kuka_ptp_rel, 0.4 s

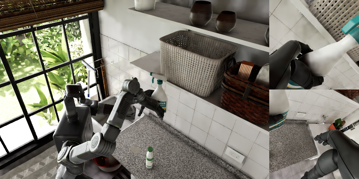R joints 134 20 -78 64 -90 106 -135, 466 -110 658, 0 0 -100, 100 0 0, 96, tips 15 -12 123, 21 106 124, 4 106 125, -13 107 122, -28 104 102. L joints 80 -2 -34 107 163 109 -62, 532 55 642, 91 -40 -7, -40 -91 -1, 49, tips 15 -14 124, 20 -78 125, 4 -78 125, -13 -79 121, -28 -78 109. Torso joints 390. Camera 391 -943 1412, -1 82 -58, 100 1 0

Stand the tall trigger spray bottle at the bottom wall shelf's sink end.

R: PTP_REL {A1 -0.38, A2 0.46, A3 -0.02, A4 1.13, A5 0.02, A6 -0.22, A7 0.64}
L: PTP_REL {A1 9.21, A2 -3.17, A3 6.26, A4 -5.89, A5 0.73, A6 1.13, A7 -6.19}
L: GRIP(34.7)
SET_torso({t1 4.1})
